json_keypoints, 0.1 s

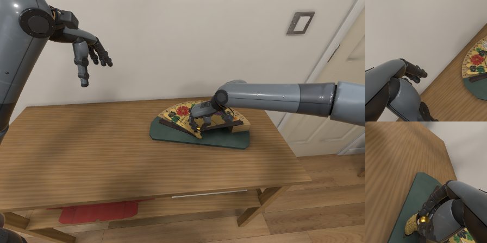R 587 10 78, 3 0 -100, 16 99 0, 9, tips 16 33 123, 25 59 124, 6 57 124, -14 43 56. L 516 319 346, 0 0 -100, -100 0 0, 96, tips 17 13 122, 29 -106 123, 6 -107 125, -18 -107 121. Base. Head 8 45. Camera 131 11 570, 70 10 -71, 14 -99 0
{"right": {"points": [583.6, 10.0, 197.6, 584.4, -4.5, 77.6, 588.9, 23.7, 77.7], "thumb": [16.1, 32.8, 122.8], "index": [24.6, 58.8, 124.0], "middle": [5.6, 56.9, 124.2], "ring": [-13.5, 42.5, 56.3]}, "left": {"points": [515.8, 318.6, 465.5, 457.8, 318.6, 345.5, 573.8, 318.6, 345.5], "thumb": [16.8, 12.6, 122.0], "index": [29.1, -106.0, 123.5], "middle": [5.6, -106.9, 124.6], "ring": [-18.0, -107.0, 121.0]}, "base": [0.0, 0.0, 0.000], "head": [0.145, 0.791]}

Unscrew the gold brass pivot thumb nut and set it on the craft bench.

{"right": {"points": [583.7, 10.0, 197.9, 587.3, -0.1, 78.0, 586.4, 19.8, 77.9], "thumb": [19.1, 63.7, 108.8], "index": [23.6, 42.8, 118.0], "middle": [5.6, 40.9, 115.2], "ring": [-13.4, 42.6, 56.2]}, "left": {"points": [515.6, 319.4, 465.5, 457.6, 319.4, 345.5, 573.6, 319.4, 345.4]}}
